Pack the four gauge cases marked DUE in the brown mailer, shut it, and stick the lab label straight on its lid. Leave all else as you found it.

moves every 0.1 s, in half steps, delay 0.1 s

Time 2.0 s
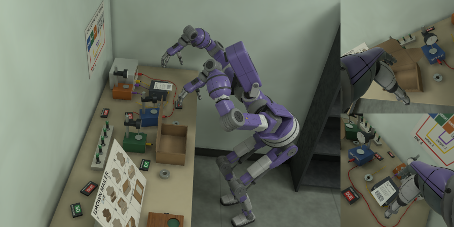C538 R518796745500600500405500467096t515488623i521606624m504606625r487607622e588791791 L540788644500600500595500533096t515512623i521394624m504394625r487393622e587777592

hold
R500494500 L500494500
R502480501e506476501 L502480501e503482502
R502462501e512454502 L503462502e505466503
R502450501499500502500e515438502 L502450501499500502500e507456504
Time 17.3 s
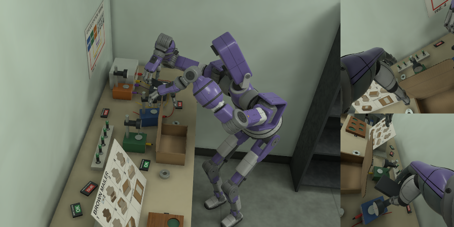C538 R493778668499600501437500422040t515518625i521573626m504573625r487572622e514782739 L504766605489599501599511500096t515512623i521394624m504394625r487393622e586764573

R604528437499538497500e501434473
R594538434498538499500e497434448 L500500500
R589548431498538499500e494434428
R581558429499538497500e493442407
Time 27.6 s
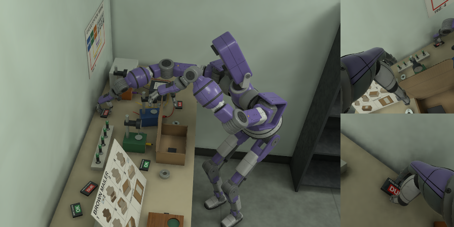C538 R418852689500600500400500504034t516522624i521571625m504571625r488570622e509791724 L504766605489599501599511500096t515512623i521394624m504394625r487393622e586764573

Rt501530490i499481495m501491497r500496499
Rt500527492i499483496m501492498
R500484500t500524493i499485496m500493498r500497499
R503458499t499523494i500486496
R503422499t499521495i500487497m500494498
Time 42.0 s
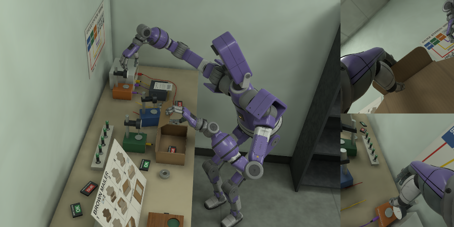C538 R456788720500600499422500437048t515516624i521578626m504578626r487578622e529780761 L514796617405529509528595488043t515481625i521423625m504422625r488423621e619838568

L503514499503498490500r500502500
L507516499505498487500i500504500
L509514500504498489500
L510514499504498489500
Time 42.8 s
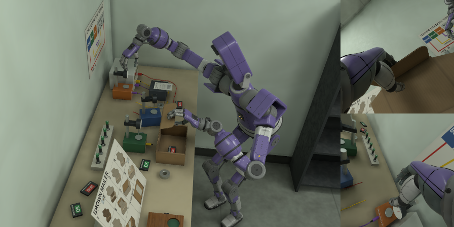C538 R456788720500600499422500437048t515516624i521578626m504578626r487578622e529780761 L517801617410542509541591495041t515481625i521425626m504424626r488425621e621835565

L505514498501498482500
L505518498498498478500i500505499m500503499
L505522498499500474500
L504528497499500469500
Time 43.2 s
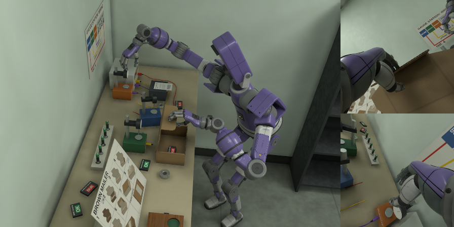C538 R456788720500600499422500437048t515516624i521578626m504578626r487578622e529780761 L519803617415552508551586495041t515481625i521425625m504424625r488425621e620830562

L501534498498500467500m500504500
L504504497497500469500e477438476
L510458494497500469500m500505500
L517422494497500469500i500499500
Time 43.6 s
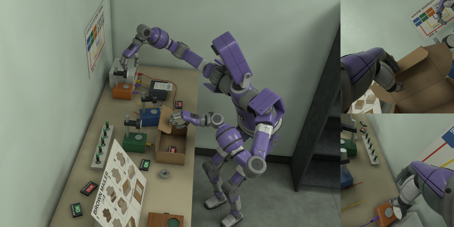C538 R456788720500600500422500437048t515516624i521578626m504578626r487578622e529780761 L521807617428569507568573494039t515481625i521429625m504425625r488425621e617820557

L520416493497498469500i500497501
L522426480497492469500m500500499
L525444464500486468500i500498500m500498500
L524458449500482470500
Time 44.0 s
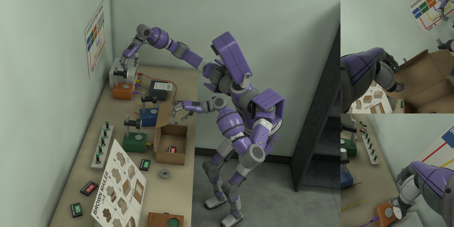C538 R455788720500600500422500437048t515516624i521578626m504578626r487578622e529780761 L526790613447585503585553496038t515481625i521426626m504428625r488425621e609799554

L523468442500478472500
L515480458500482479500m500499500
L506490481
hold
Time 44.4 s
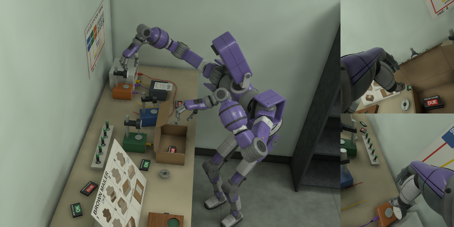C538 R456788720500600499422500437048t515516624i521578626m504578626r487578622e529780761 L531785603463593497592537508040t515481625i521426625m504426625r488425621e609788553

L500500500
hold
R500494500 L501494503
R500480500e496494495 L503478504e490494506
R502462501499500502500e491484491 L501460503499500502500e484488512
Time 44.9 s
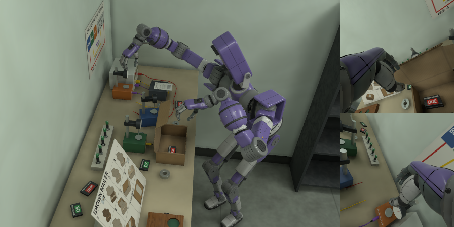C538 R456787720500600499422499437048t515516624i521578626m504578626r487578622e529780761 L531784603463593497592537508040t515481625i521426625m504426625r488425621e609788553

R502450501e490474490 L500448500e483478514
R502452501e491470488 L500452500e489474512
R500454500e492468489 L502454501e494470510
R500452500e494464490 L502452501e496466511
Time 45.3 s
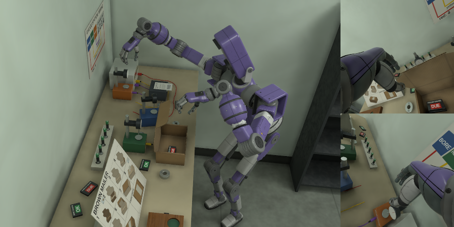C538 R456777720499600499422499437048t515516624i521578626m504578626r487578622e527775759 L531773603462593497592538508040t515481625i521426625m504426625r488425621e606783556

R500452500e494462490 L500452500e499464511
R500454500e496464491 L500456500e500464512
R498460499e497466489 L500460500e500470512
R498472499e499474490 L498472499e502478513
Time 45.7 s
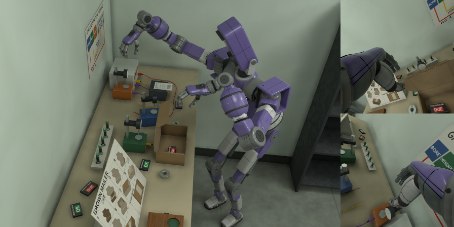C538 R456768720499600499422498437048t515516624i521578626m504578626r487578622e526767757 L531764603462592497592538508040t515481625i521426625m504426625r488425621e606776558

R498488499503500499500e499484493 L497488498e505492512
R498500499e497498494 L497500498501500498500e502504508
R498504499 L498504499
hold
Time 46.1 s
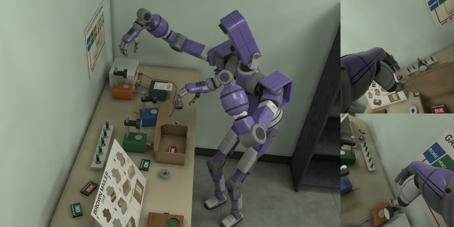C538 R456764720499600500422499437048t515516624i521578626m504578626r487578622e525764755 L531760603463593497592538508040t515481625i521426625m504426625r488425621e606773560

hold
hold
Re501494503
Re508486511
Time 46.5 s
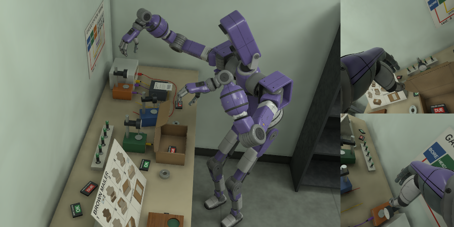C538 R455765720499600500422500437048t515516624i521578626m504578626r487578622e525764755 L531761603463593497592537508040t515481625i521426625m504426625r488425621e606774560

Re512482516
Re512480516
Re512480516
Re510478515
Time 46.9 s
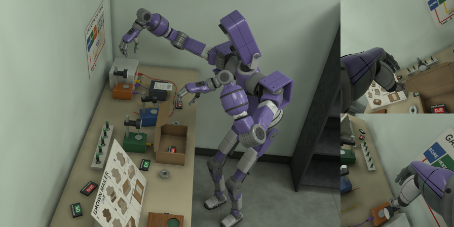C538 R455765720500600500422500437048t515516624i521578626m504578626r487578622e527761757 L531760603463593497592537508040t515481625i521426625m504426625r488425621e606774560

R500500500e511484513
Re510482510 Le500498500
Re507484508
Re509484508 Le501498498
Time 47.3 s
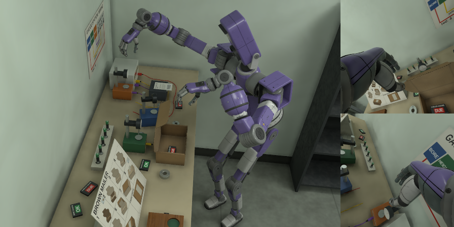C538 R455765720500600500422500437048t515516624i521578626m504578626r487578622e529757760 L531761603463593497592537508040t515481625i521426625m504426625r488425621e606774560

hold
Re507484504
Re508482507 Le500500500
hold
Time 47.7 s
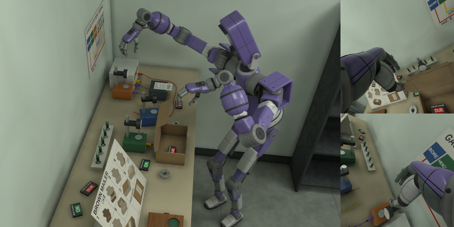C538 R455765720500600500422500437048t515516624i521578626m504578626r487578622e531755761 L531760603463593497592537508040t515481625i521426625m504426625r488425621e606773560

hold
hold
hold
L500500500
B503502502
